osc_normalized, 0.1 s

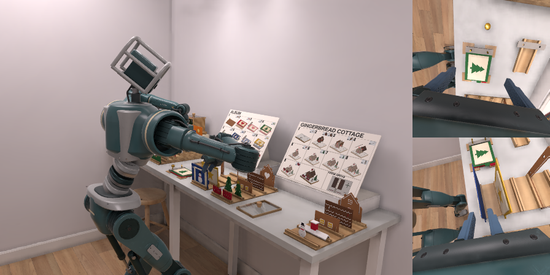R 345 -102 107, 5 60 -80, 100 -4 3, 28. L 414 212 148, 0 0 -100, 99 -16 0, 110. Base. Camera -619 -1310 574, 61 77 -20, 79 -61 3

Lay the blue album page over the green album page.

[0.002, 0.023, -0.028, 0.003, 0.007, -0.006, 0.49, 0.011, -0.049, 0.102, 0.001, 0.001, -0.031, -1.00, 0.000, 0.000, 0.000]
